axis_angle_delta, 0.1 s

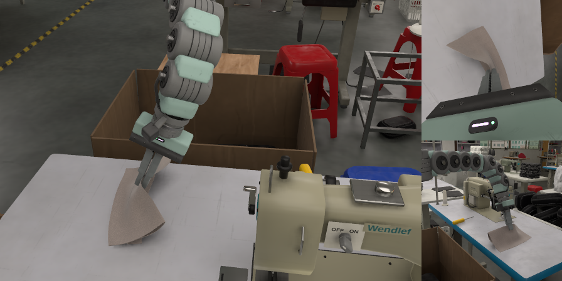R 764 -61 71, 3 -40 -92, -6 -92 39, 3. Base. Camera 1448 181 641, -83 -12 -55, -14 99 0

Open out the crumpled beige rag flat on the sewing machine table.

position: 0.3 2.8 -2.3; rotation: -0.99 -0.16 -0.05 10.0; gripper: 0.6
base: 0.0 0.0 0.0
